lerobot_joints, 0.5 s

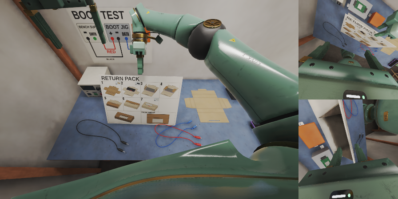R joints 99 3 -99 38 -108 136 -88, 518 -64 280, -49 13 -86, -83 23 51, 40. L joints 136 23 -108 87 164 -113 96, 455 106 467, 1 0 -100, 0 -100 0, 110. Torso joints 376. Base. Head -13 55. Camera 123 -16 602, 56 -13 -82, -22 -97 0
{"right_j1.pos": 98.6, "right_j2.pos": 3.2, "right_j3.pos": -99.2, "right_j4.pos": 38.1, "right_j5.pos": -107.7, "right_j6.pos": 135.6, "right_j7.pos": -88.2, "right_grip.pos": 36, "left_j1.pos": 136.2, "left_j2.pos": 23.2, "left_j3.pos": -107.8, "left_j4.pos": 86.8, "left_j5.pos": 163.8, "left_j6.pos": -113.0, "left_j7.pos": 95.8, "left_grip.pos": 100, "t1.pos": 375.9, "forward.pos": 0.0, "left.pos": 0.0, "turn_left.pos": 0.0, "pan.pos": -12.9, "tilt.pos": 55.1}

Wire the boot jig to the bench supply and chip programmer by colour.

{"right_j1.pos": 97.8, "right_j2.pos": 4.7, "right_j3.pos": -97.7, "right_j4.pos": 41.7, "right_j5.pos": -107.5, "right_j6.pos": 133.6, "right_j7.pos": -84.9, "right_grip.pos": 36, "left_j1.pos": 136.2, "left_j2.pos": 23.2, "left_j3.pos": -107.8, "left_j4.pos": 86.8, "left_j5.pos": 163.8, "left_j6.pos": -113.0, "left_j7.pos": 95.8, "left_grip.pos": 100, "t1.pos": 375.9, "forward.pos": 0.3, "left.pos": -0.1, "turn_left.pos": 0.0, "pan.pos": -12.9, "tilt.pos": 55.0}
